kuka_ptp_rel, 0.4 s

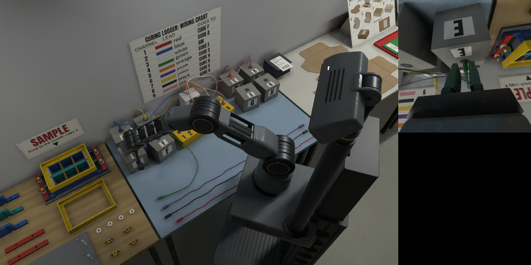R joints -10 49 81 -39 34 74, 673 38 139, 42 -28 -86, 56 83 0, 19. Torso joints 549. Base. Camera 79 667 1242, 24 -57 -78, -94 -34 -4

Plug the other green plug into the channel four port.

PTP_REL {A1 -2.86, A2 -7.42, A3 8.77, A4 3.43, A5 1.32, A6 1.99}
